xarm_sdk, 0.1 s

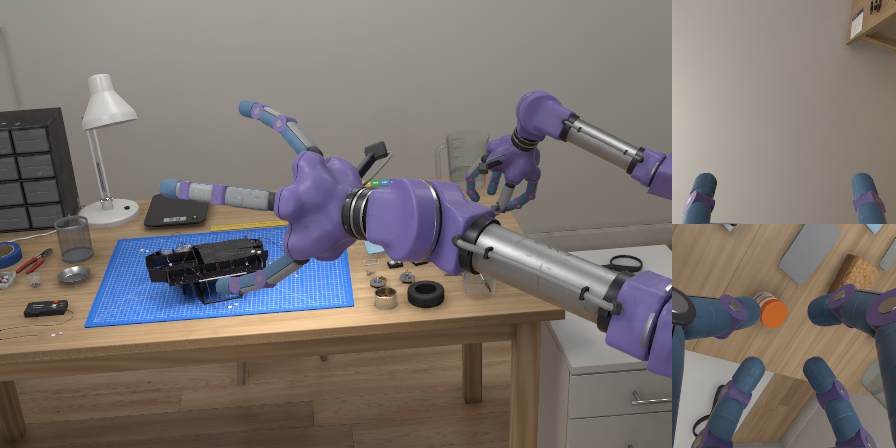R 764 -458 161, 44 -16 -88, 32 -89 33, 56, tips 0 -38 178, 38 0 179, 0 38 179, -38 0 179. L 731 547 578, 99 -13 -10, -16 -89 -43, 195, tips 0 110 179, 110 0 179, 0 -110 179, -110 0 179. Camera 103 1383 1010, 46 -78 -42, -87 -48 -6
right.set_servo_cartesian([763.7, -458.4, 161.0, 159.8, -19.6, 27.0])
right.set_gripper_position(243)
right.move_thumb(0.0, -37.9, 178.5)
right.move_index(38.0, 0.2, 179.3)
right.move_middle(-0.2, 37.5, 178.7)
right.move_ring(-37.7, 0.3, 179.0)
left.set_servo_cartesian([730.6, 547.1, 578.4, -103.3, -63.6, -85.8])
left.set_gripper_position(850)
left.move_thumb(0.0, 109.8, 178.8)
left.move_index(109.8, 0.0, 178.8)
left.move_middle(0.0, -109.8, 178.8)
left.move_ring(-109.8, 0.0, 178.8)

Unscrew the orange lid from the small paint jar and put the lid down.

right.set_servo_cartesian([764.3, -460.6, 158.0, 160.5, -19.9, 24.7])
right.move_thumb(0.0, -38.0, 178.5)
right.move_index(38.6, 0.3, 179.8)
right.move_middle(-0.4, 37.4, 178.9)
right.move_ring(-37.1, 0.4, 179.0)
left.set_servo_cartesian([732.7, 553.5, 586.1, -97.0, -62.2, -91.3])
left.move_index(109.9, 0.0, 178.8)
left.move_ring(-109.9, 0.0, 178.8)
